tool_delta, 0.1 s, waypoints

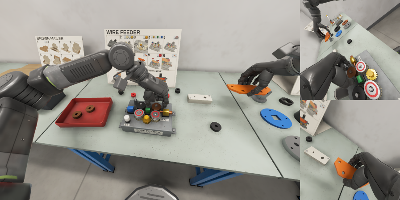R 382 275 325, -9 100 1, 9 0 100, 47, tips 15 16 124, 21 78 125, 4 77 125, -12 77 122, -27 74 109. L 19 317 275, 0 100 0, -99 0 10, 20, tips 15 -21 124, 15 -70 125, 6 -44 72, -10 -40 63, -21 -40 57. Base. Head 8 35. Camera 393, -2 72 70, 100 3 0

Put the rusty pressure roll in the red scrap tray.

R500500499500500500486t500521496i500489498m500492498r500497499l500500500 L500500499500500499486t501486497i501513497m500500498r500500498l500500499 B500500500 E501502
